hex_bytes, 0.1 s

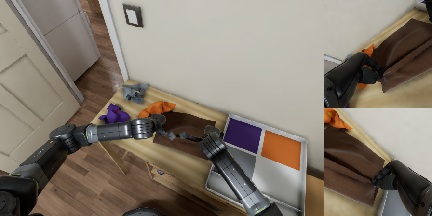R 158 737 335, 0 100 0, 36 0 93, 0, tips 14 40 126, 24 46 124, 5 49 126, -10 43 56, -22 41 51. L -45 731 394, 0 100 0, -36 0 -93, 0, tips 15 -38 125, 25 -48 125, 8 -49 126, -10 -43 56, -22 -42 51. Base. Camera 1613, -4 81 58, 100 5 0

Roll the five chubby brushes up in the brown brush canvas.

800800800800800800FFF800800800800800800800800800800800800800800800800800800800800800FFF800800800800800800800800800800800800800800800800800800
